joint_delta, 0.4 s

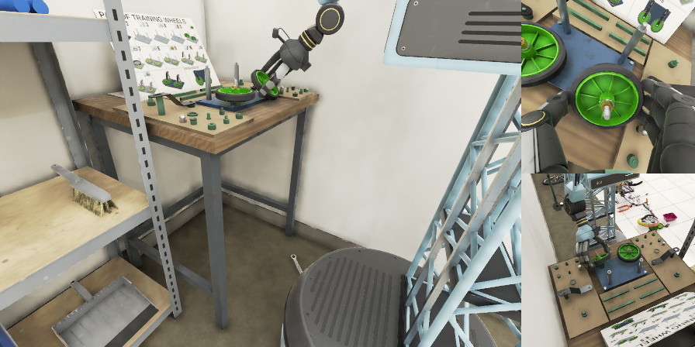R joints 23 42 -18 136 -52 -50 86, 573 -256 863, 68 7 -73, 32 -92 21, 121, tips 0 -75 176, 30 63 179, 0 69 178, -30 63 178. Torso joints 530. Base. Camera 146 586 1012, 40 -78 -49, -88 -48 3

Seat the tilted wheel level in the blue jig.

R449464486494502611508485t500515502i500495500m500489500r500490500 B500500500
